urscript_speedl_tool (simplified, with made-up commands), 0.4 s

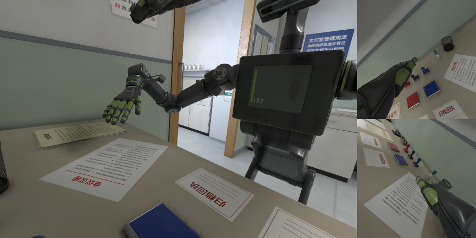R -152 153 533, 4 99 -14, -11 -14 -98, 29, tips 56 104 75, 26 143 98, 4 153 102, -18 145 97, -40 123 85. L 19 -56 279, 0 100 0, 71 0 70, 28, tips 56 -104 75, 26 -141 100, 5 -153 102, -17 -145 98, -40 -121 87. Camera 1055, 1 23 97, 100 -6 0

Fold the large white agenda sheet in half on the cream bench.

right: speedl(in_tool([0.020, -0.043, 0.090, -0.12, 0.03, -0.07]), a=5)
right: rq_move(176)
right: set_thumb([0.000, 0.000, 0.000])
right: set_index([0.000, 0.000, 0.000])
right: set_middle([0.000, 0.000, 0.000])
right: set_ring([0.000, 0.000, 0.000])
right: set_little([0.000, 0.000, 0.000])
left: speedl(in_tool([0.000, 0.000, 0.000, 0.00, 0.00, 0.00]), a=5)
left: rq_move(178)
left: set_thumb([0.000, 0.000, 0.000])
left: set_index([0.000, -0.001, -0.001])
left: set_middle([0.000, 0.000, 0.000])
left: set_ring([0.000, 0.000, 0.000])
left: set_little([0.000, 0.000, 0.000])
